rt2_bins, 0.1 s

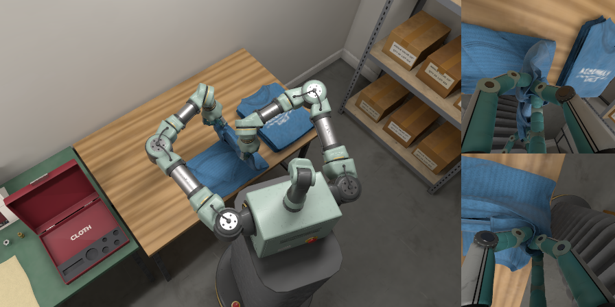R 390 -1 1004, 6 -17 -98, -100 -9 -4, 14, tips 0 -17 143, -9 -5 140, -16 8 143. L 571 92 1036, 9 -24 -97, 89 -41 18, 12, tips 0 -5 144, 15 -10 143, -15 -11 144. Base. Camera -367 371 2445, 47 -17 -87, -31 -95 2

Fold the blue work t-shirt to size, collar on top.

0 126 135 124 127 128 127 223 128 128 128 128 128 128 128 128 128 125 136 124 127 128 128 220 128 128 128 128 128 128 128 128 128 128 128 128
